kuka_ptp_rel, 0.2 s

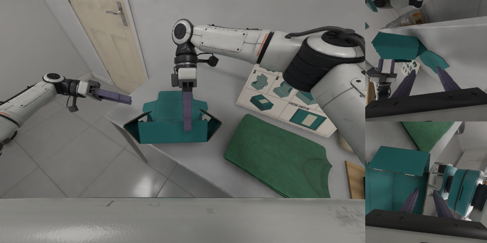R joints 93 5 -96 63 129 -108 -30, 373 -15 159, -64 -2 -77, -77 -3 64, 50. L joints 57 49 -59 53 138 -84 -41, 546 248 99, 5 -92 -39, 54 36 -76, 70. Torso joints 337. Base. Head 0 54. Camera 143 -1 496, 58 0 -81, 0 -100 0

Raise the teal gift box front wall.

R: PTP_REL {A1 -0.95, A2 1.26, A3 -0.10, A4 3.23, A5 -0.51, A6 1.82, A7 1.26}
L: PTP_REL {A1 0.00, A2 0.06, A3 -0.01, A4 0.23, A5 -0.03, A6 0.13, A7 0.12}
